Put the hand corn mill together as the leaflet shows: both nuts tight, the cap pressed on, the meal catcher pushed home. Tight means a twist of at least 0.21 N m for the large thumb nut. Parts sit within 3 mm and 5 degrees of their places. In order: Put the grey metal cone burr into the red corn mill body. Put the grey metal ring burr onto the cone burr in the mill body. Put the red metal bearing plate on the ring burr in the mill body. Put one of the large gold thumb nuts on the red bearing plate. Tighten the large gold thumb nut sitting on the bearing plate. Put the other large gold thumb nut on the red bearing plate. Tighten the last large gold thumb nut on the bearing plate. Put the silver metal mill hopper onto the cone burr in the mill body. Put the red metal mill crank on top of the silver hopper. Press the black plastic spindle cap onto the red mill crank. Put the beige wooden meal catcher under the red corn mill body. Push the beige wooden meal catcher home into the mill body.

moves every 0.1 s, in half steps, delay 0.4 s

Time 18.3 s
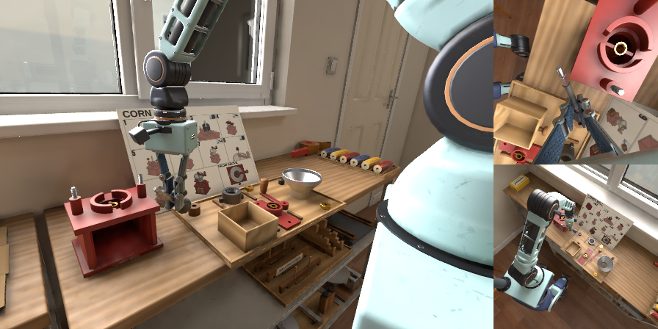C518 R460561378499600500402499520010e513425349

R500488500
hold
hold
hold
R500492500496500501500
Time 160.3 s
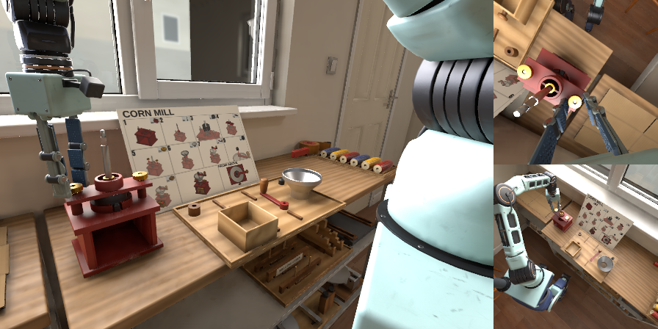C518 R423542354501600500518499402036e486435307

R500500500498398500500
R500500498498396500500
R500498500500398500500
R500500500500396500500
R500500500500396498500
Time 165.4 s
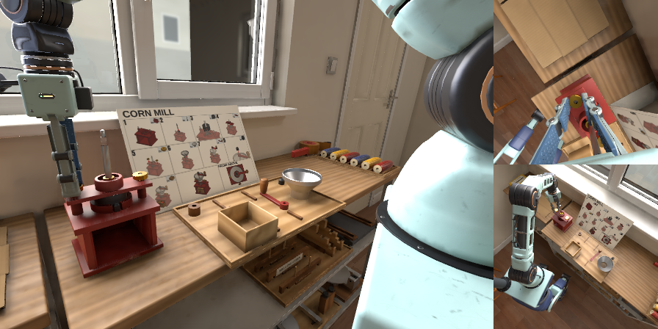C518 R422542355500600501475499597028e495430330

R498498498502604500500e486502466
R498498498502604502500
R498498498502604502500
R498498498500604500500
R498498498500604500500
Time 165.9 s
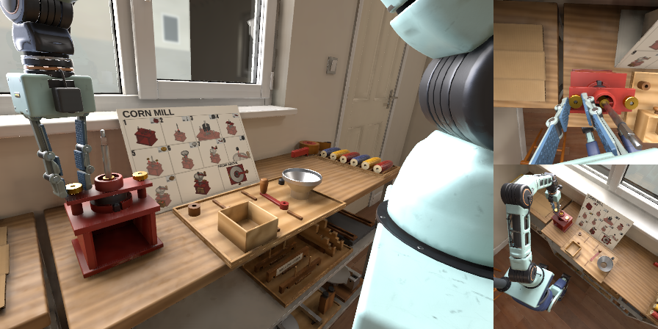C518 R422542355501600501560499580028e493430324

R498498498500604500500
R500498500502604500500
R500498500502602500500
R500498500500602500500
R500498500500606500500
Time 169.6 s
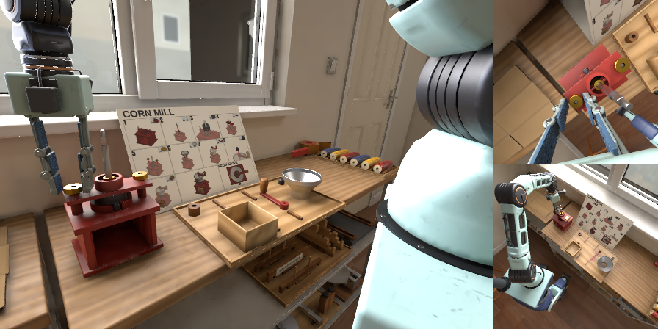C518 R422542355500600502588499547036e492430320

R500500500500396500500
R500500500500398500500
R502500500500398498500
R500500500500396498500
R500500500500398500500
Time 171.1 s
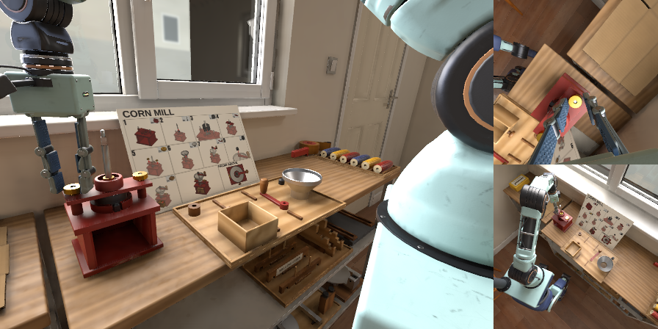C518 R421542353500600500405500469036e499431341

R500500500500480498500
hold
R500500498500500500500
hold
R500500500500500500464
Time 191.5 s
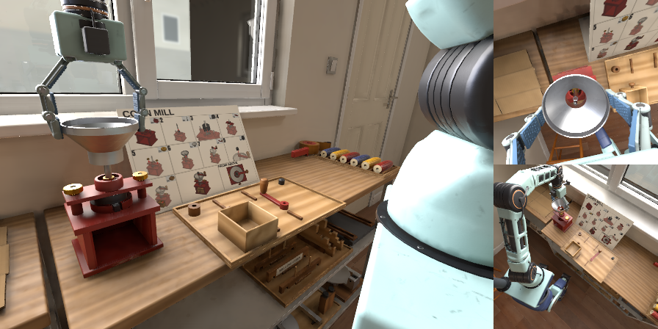C518 R434522365500600501575499567122e504420322

hold
hold
hold
R500500500
R500502500
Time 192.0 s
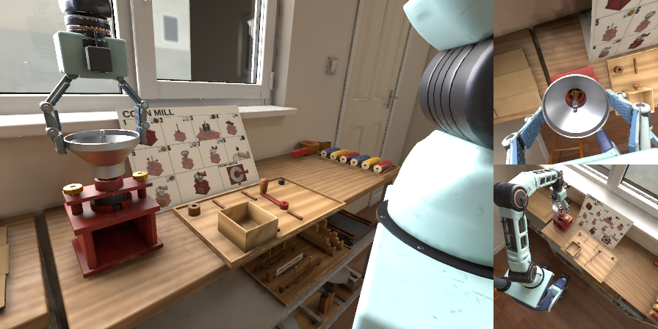C518 R434527365500600501575499567122e503421322

R500504498
R500506498
R498506500
R498506500
R500506500
R500506500
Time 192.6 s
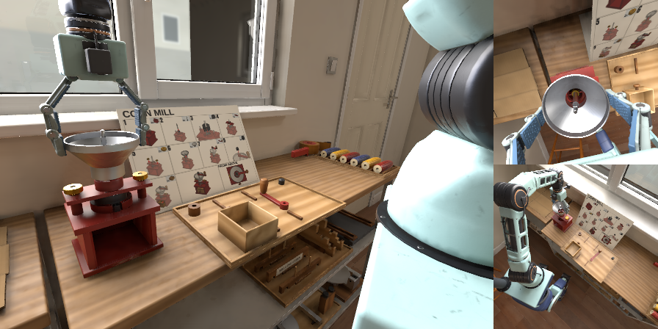C518 R434528365500600501575499567122e502421322

R500504500
R500502500
R502502500
hold
hold
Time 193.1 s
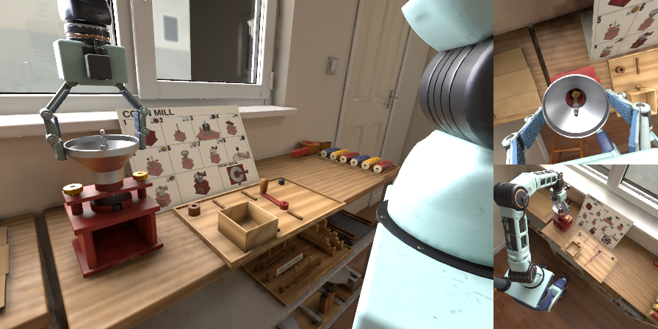C518 R433530365500600501575499567122e501422322

hold
R500502500
R500508500
R500510500
R500510500
R502508500
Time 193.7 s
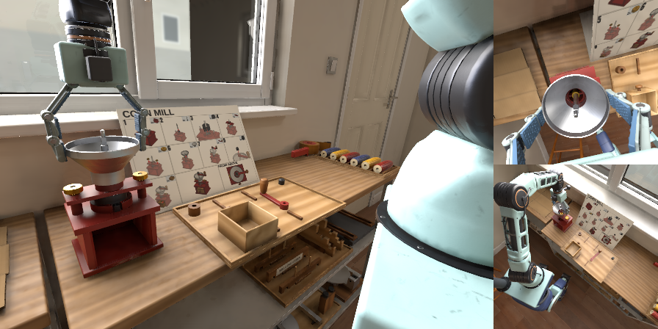C518 R433530365500600501575499567122e501422322

R502506500
R502506500
R500506500
hold
hold
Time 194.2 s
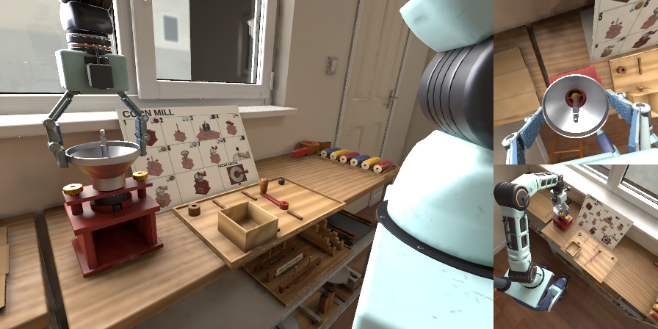C518 R433533365500600501575499567122e500423323

hold
R502502500500500500516
R502500500
hold
hold
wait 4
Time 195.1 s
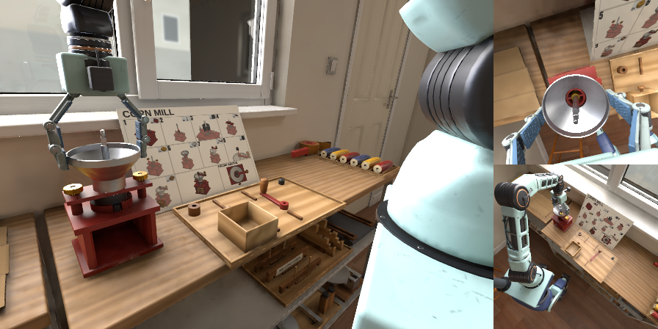C518 R433534365500600501575499567122e500423323

R498492500
R500484500
R500476500
R498472500500502500466
R498470498500510500500
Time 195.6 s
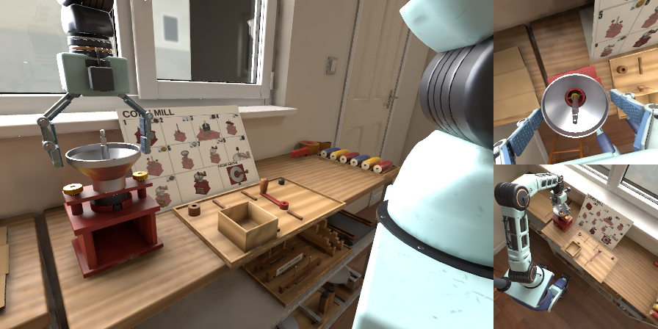C518 R434534365500600501575499567138e500423323

R500470498500518500460
R500472498500520500460
R500478500500520500460
R500486500500516500466
R500490500500510500500
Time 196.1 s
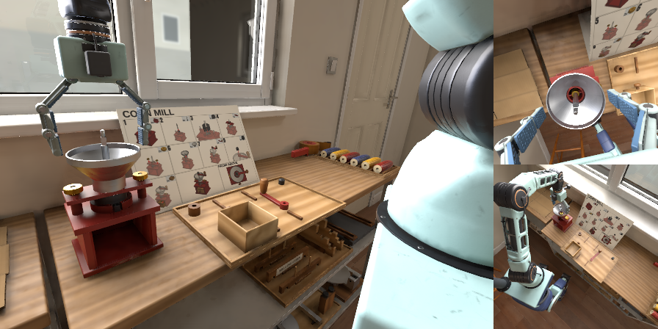C518 R433526365500600501578499563116e503421321

hold
hold
R498500500500500498462
hold
R500500500
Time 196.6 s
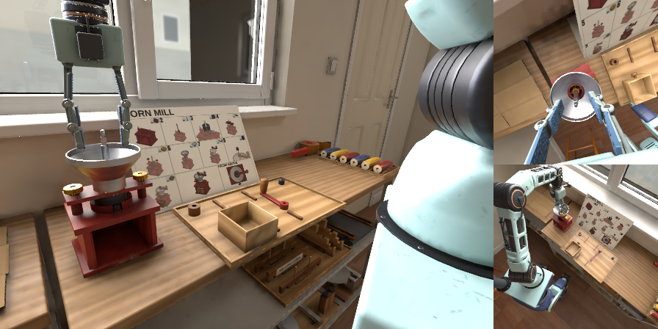C518 R434522365500600501586499551060e504420320

hold
hold
hold
hold
hold
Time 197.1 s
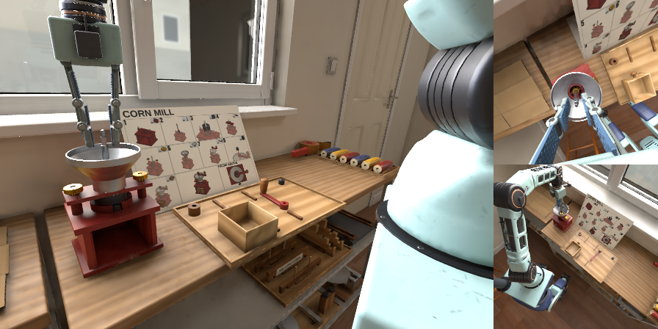C518 R434522365501600501586499551022e503420320

R500500500500500500478
hold
hold
hold
hold
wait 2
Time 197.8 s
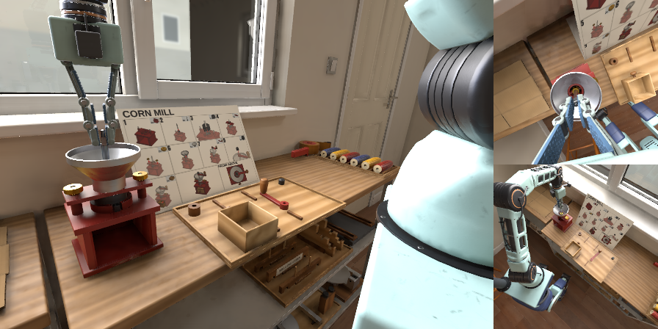C518 R434522365501600501586499551008e503420320

hold
R500500500500490500500
R500500500500478500500
R500500500500474500500
R500500500498476500500
R500500502498486500500
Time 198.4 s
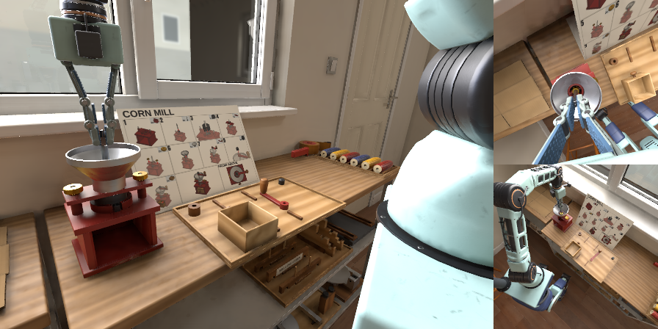C518 R434522365501600501586499551008e503420320

hold
hold
R500500498500500500518
hold
R500500500
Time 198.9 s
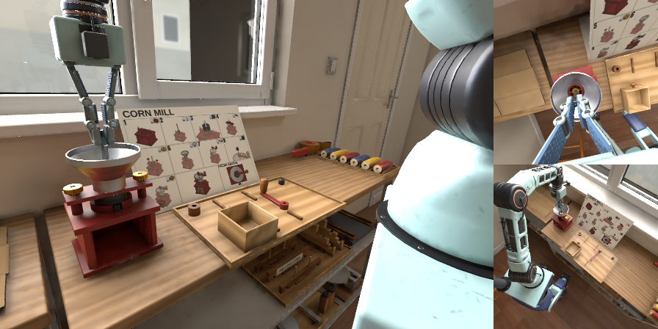C518 R433522365500600501575499566008e504420322

hold
hold
hold
R500484500
R502464500500500500505
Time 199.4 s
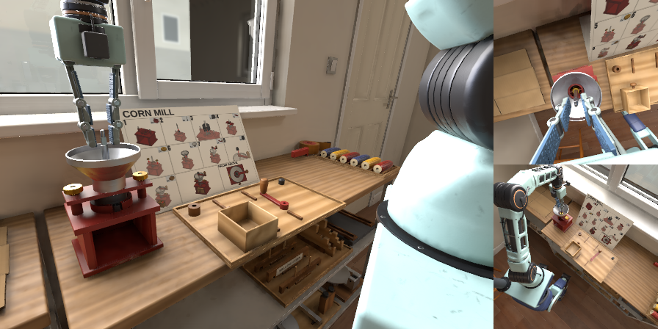C518 R433522365500600501575499567026e504420322

R506448501
R515446506
R535462519
R558484531500502500500
R573500539500504500500
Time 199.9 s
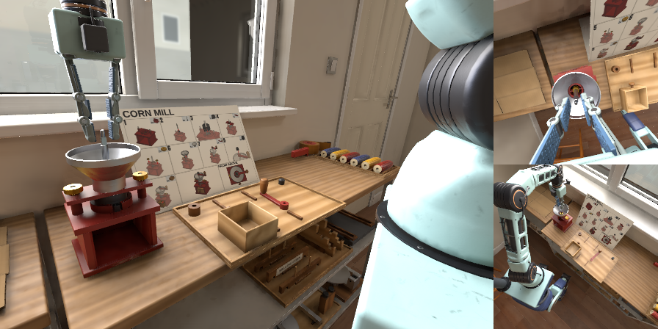C518 R434516365500600500575499567031e506418321

R580510542
R582512543500504500500
R582512541500504500504
R580514542
R580520544502502498500
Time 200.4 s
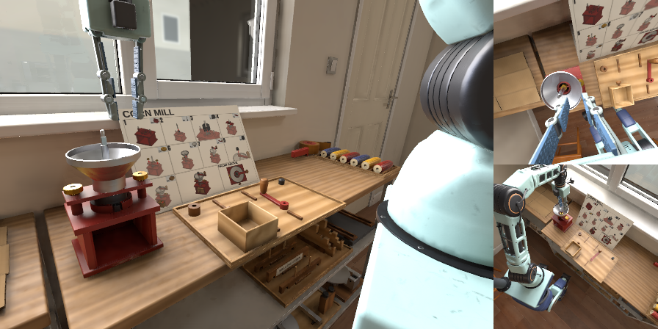C518 R448510372500600501576500565031e516413322

R576530542500504498497
R574538543
R572544545500502500500
R572546543502504500500
R570546541
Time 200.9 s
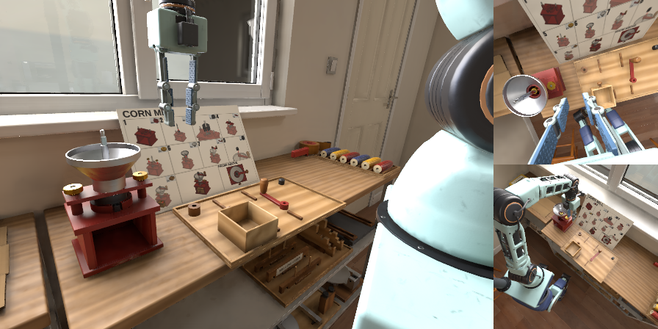C518 R468514383500600501577500564035e524409323

R566544542500502498500
R568544544500502498500
R572546545
R572544545502502500500e494514535
R568542546502504500505
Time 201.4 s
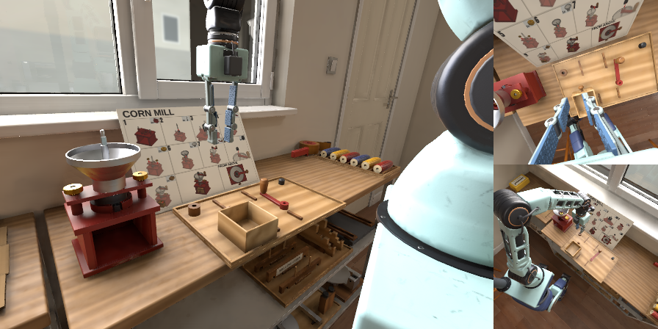C518 R490527395500600501579500561032e526411331

R566542544
R568544544500502500500
R568542542500502500496
R567544540502502500500
R551552530502502500500
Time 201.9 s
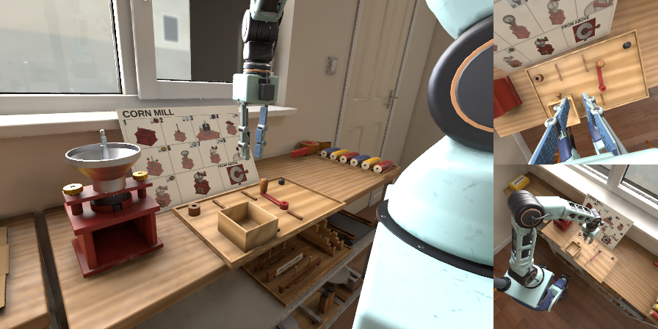C518 R509540408500600501580499559037e526415342

R534560521
R516560512
R507556505
R500544500
R500532500
